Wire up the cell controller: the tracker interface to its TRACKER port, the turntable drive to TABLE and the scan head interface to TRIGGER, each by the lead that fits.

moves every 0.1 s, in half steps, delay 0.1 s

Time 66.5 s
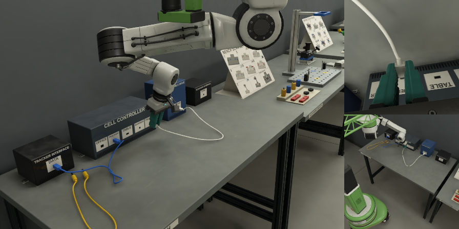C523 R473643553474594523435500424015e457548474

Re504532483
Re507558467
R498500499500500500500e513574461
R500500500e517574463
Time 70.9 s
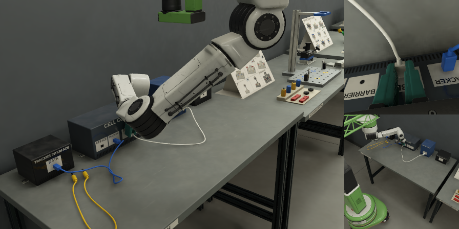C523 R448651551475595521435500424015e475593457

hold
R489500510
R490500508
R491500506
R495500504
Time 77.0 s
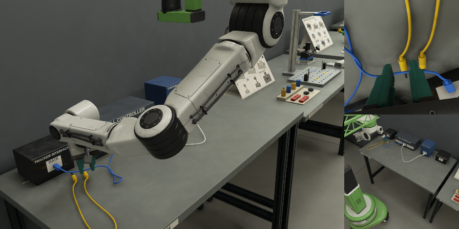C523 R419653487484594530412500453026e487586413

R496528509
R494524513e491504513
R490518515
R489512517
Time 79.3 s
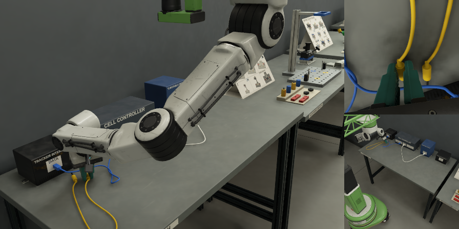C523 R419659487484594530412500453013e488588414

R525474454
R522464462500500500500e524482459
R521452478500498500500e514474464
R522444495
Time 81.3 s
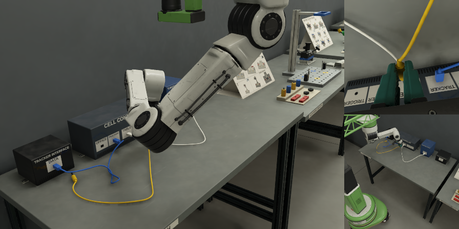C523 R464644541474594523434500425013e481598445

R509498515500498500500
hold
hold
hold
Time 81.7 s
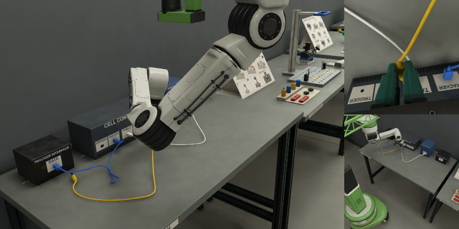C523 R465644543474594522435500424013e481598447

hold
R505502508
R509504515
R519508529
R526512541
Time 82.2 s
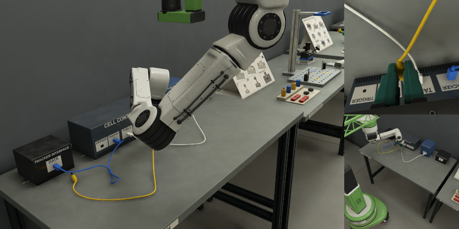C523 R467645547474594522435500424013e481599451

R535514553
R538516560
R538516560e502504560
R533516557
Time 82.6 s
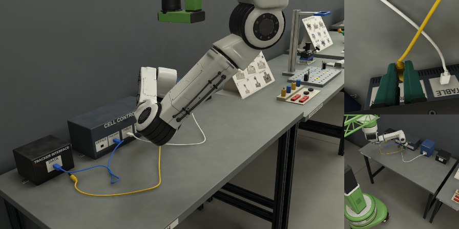C523 R475649559474594522435500424013e482601463

R523512550
R513512542
R500508529
R495504518
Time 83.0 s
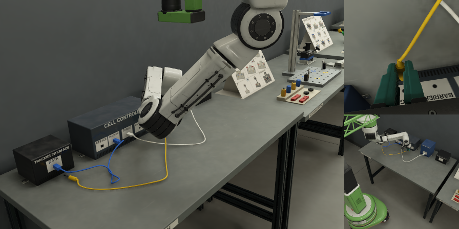C523 R478651568474594522435500424013e483601472

R492500512
R494500506
R496500502
hold
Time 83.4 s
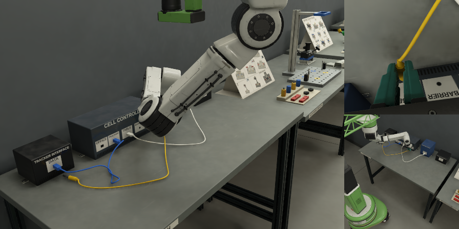C523 R477651569474594522435500424013e483601473

hold
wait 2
R498498503
R494498506
R490500508
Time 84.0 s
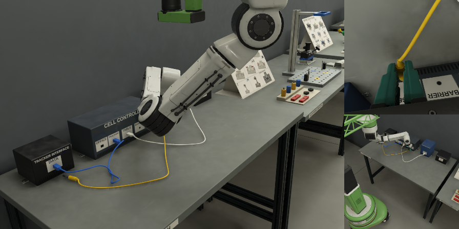C523 R476651570474594522435500424013e482600474

R485500512
R483498515
R480498516
R479498518
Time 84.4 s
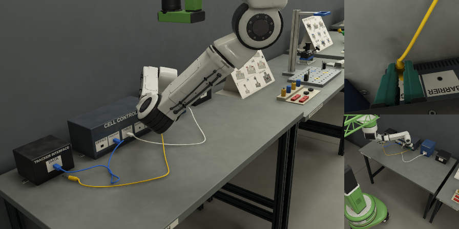C523 R473651573474594522435500424013e482599477

R475500520
R476500518
R478500519e491488513
R484500514
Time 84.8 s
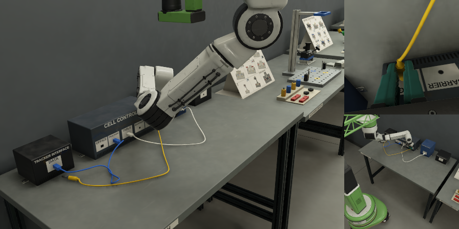C523 R470651575475595521435500424013e481597480

R485500512
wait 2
R486500510
R487500509
R491500506
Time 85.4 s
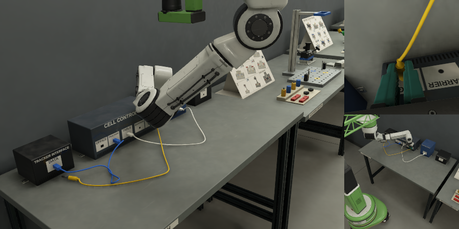C523 R470651575476595520435499424013e480597480

R494500506
R496498502
R500498500
R501498498
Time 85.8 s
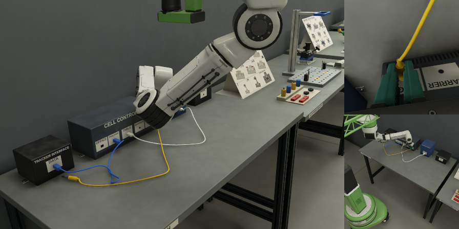C523 R470652575475594522435500424013e480597479

hold
R501498498
hold
hold
R501498498500500500514
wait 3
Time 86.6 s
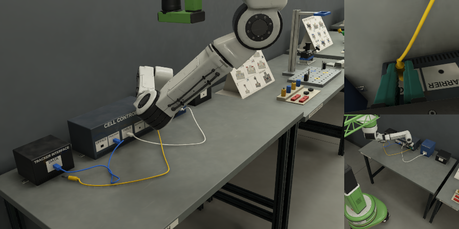C523 R470652575475594522434500424013e481597479

hold
hold
hold
hold
R504492498
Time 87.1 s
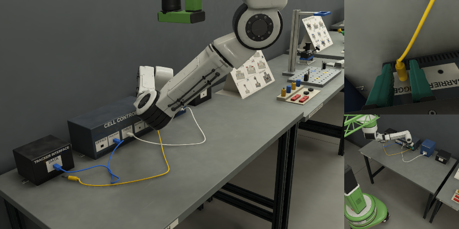C523 R470651575475594522435500424027e481597479

R509484494
R516474486
R525466476502500501528
R535462463
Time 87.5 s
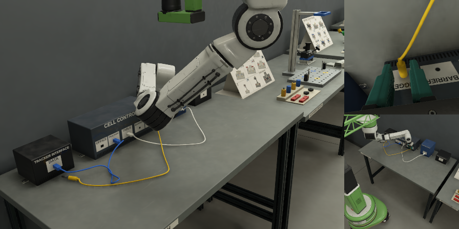C523 R473646572474594523435500424027e480598476

R536462452499498502500e497502465
R522470440498496499500e496500455
R500480429498494499500e498504440
R473490421500490500500e502504427
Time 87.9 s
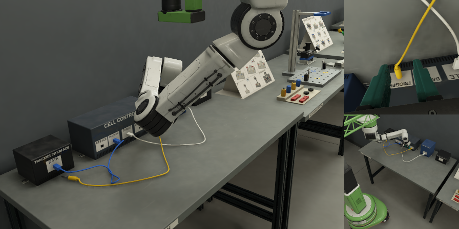C523 R478640560473594522436500423045e480599465

R449498417500488500500
R435502416498488499500
R431504415498488499500
R430504417498488499500e508492424
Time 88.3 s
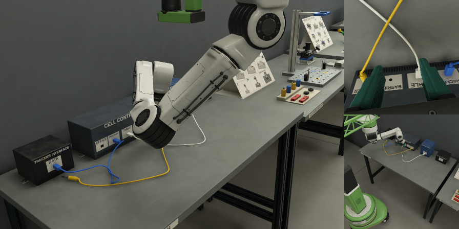C523 R465640542471594520443500418055e482599448

R430504417500488500500e510488428
R431504415500486500500e513488432
R429502414500486500500
R428502416500488500500
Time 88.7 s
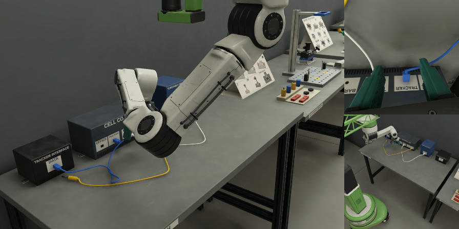C523 R449641524470594517452500412055e484597433

R430502417500488500500
R431504415499488502500e514484452
R431504415497488501500e511482457
R431502415498488499500e510484462
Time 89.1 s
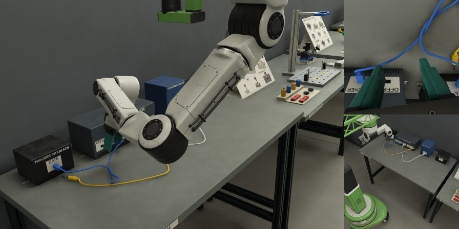C523 R434642505468594514460500408055e487594422

R431502418500488500500e510486466
R439502425500488500500e507488474
R449502439500490500500e505490482
R463502455500492500500e501492487
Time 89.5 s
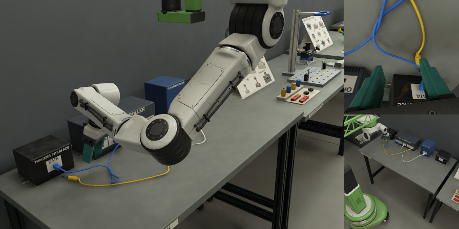C523 R421642490468594511468500405055e489591416

R475500472e501494491
R488500485
hold
hold
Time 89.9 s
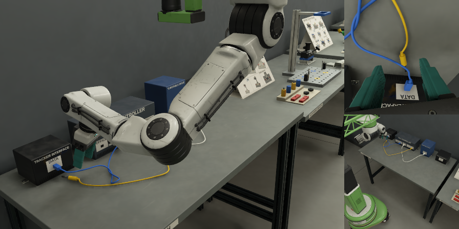C523 R417642486468594511469500405055e489590415

hold
R502504501500500500471
R502512501
R502522501
R503528499
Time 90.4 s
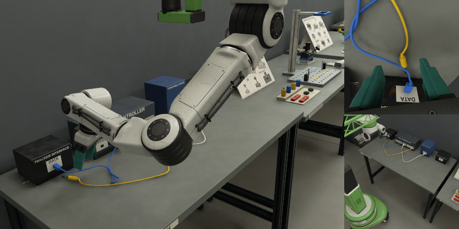C523 R417645486468594511469500405052e490592416

R503532499
R503536499
R502536501
R499534502
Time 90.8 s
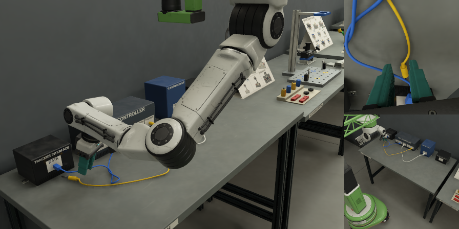C523 R418653486468594511469500405026e492595417

R492532505
R485526505
R476516508e483494515
R470508509e478490516
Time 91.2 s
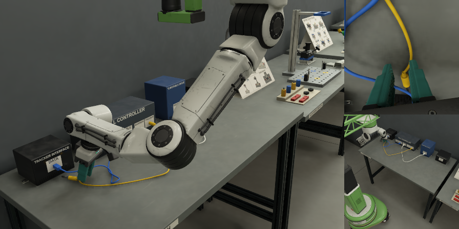C523 R415659487468594511469500405026e491596420

R467504510e478490519
R470504509e480492520
R473504509e484494518
R478508508e486496515
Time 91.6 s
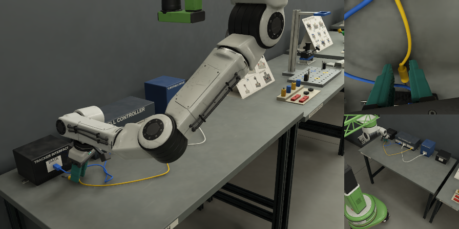C523 R408660489468594511469500405026e486594425

R485506505
R489502502
hold
hold
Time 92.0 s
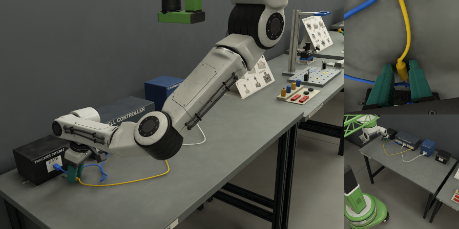C523 R406661490468594511469500405026e484593427

R500500500499500502474
hold
hold
hold
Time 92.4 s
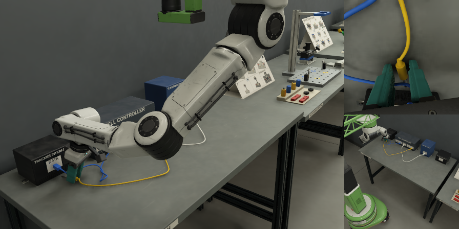C523 R406661490467594510469499405017e484593427

hold
hold
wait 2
R506498499
R509496497
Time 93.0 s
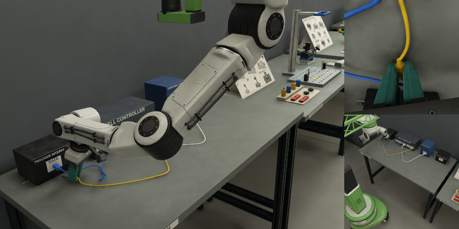C523 R406661490467594510469500405012e485594426

R519494493
R527494491
R538494489
R546494487
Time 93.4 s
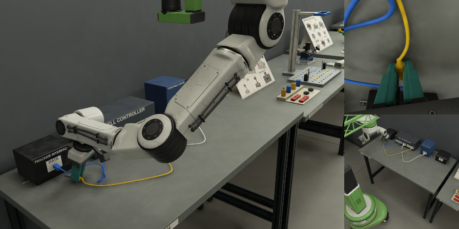C523 R410660488467594510469499405012e489595422

R550492485
R551488483501504498500
R549480479501510498500e533496459
R548470476500516500500e529488455
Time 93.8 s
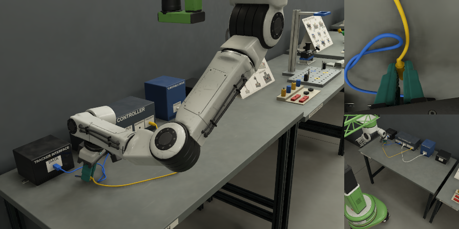C523 R421657485467594511467500406012e497597415

R548458474500522500500e530482450
R544452471498526499500e527476451
R539452473498526499500e522472455
R533458478501522498500e518474461
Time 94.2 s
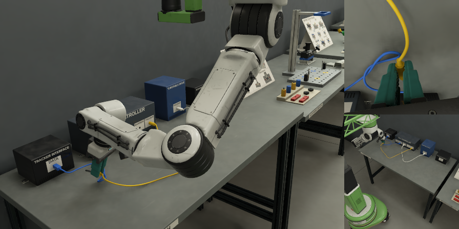C523 R431648479469594516452499412012e503592404

R524468485501516498500
R516480489500510500500
R508490495500506500500
hold
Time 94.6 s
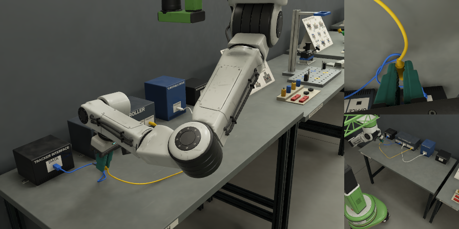C523 R436643476471594520443500418012e505590400

hold
hold
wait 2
B500498500
B500489500
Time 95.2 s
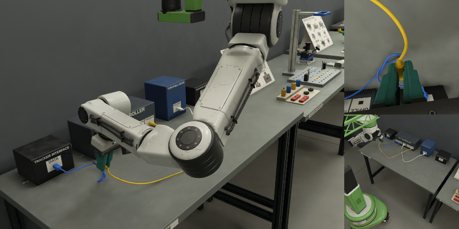C523 R436642476472594520443500418012e505589400

B500477499
B500466499
B500457499
B500450499
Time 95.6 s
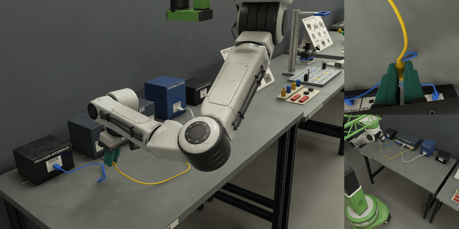C523 R444643485472594520442500418012e515589411

B500445499
B500441498
B500441498
B500444499
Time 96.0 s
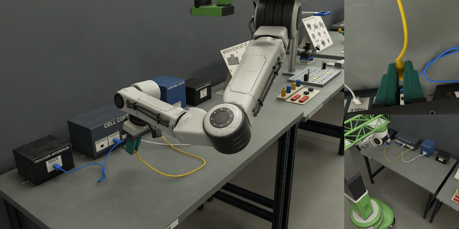C523 R461642505472594520442500419012e531589431

B500448499
B500455499
B500465499
B500477499
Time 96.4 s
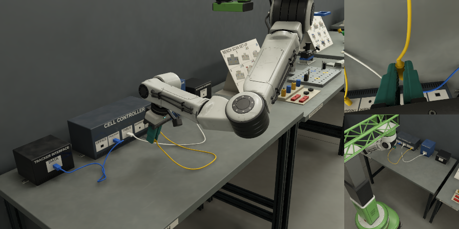C523 R475642522472594520442500419012e544589446

B500488499
hold
hold
R505500510
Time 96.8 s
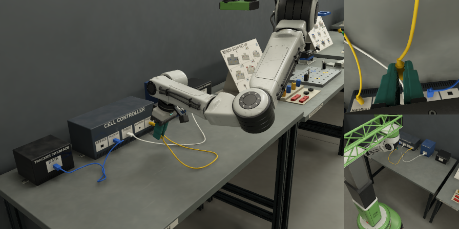C523 R478642526472594520442500419012e546589449

R515500526
R524500545
R532500562500502500500
R542500580
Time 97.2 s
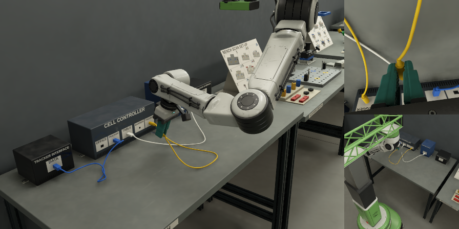C523 R482643533472594520442500419012e544592453

R548500589500504500500
R549500595
R549500595500502500500e465520560
R549500595500502500500
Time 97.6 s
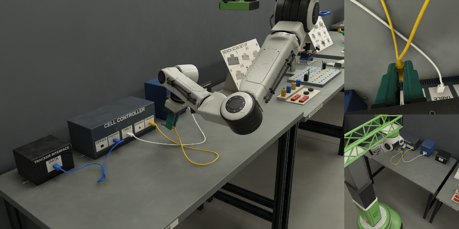C523 R492643552472594521440500420012e538597464

R549500595
R549500595500502500500
R549502595500504500500
R549502595
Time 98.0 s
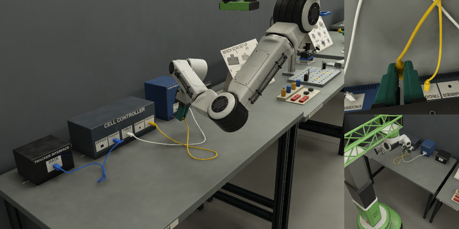C523 R503643572473594521439500421012e532602481

R549500595500502500500e479512586
R549500595502502501500e481508587
R549500595502504501500
R550500593
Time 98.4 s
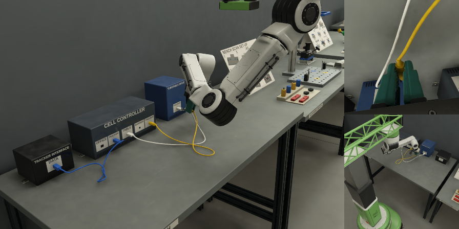C523 R513643593473594522437500422012e528604501

R549500595500502500500
R549502595500502500500e496494597
R549500592e498490593
R545498582502504501500e503490582
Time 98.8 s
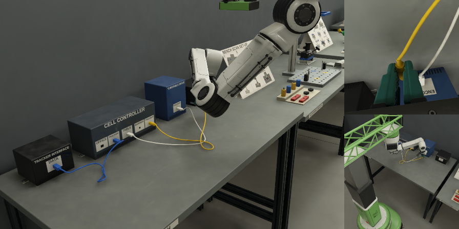C523 R524644613474594521436499423012e527603522

R538500571e504490569
R525500551
R515498533
R507498516
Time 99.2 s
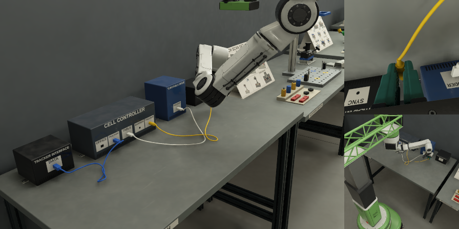C523 R531644626474594522435499424012e529602534

hold
hold
hold
R506502506
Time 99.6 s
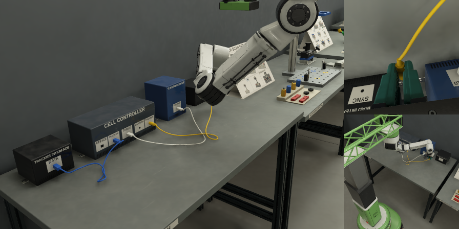C523 R532644628474594523435500424012e529601534

R511504516
R519508531
R526510542
R533514553
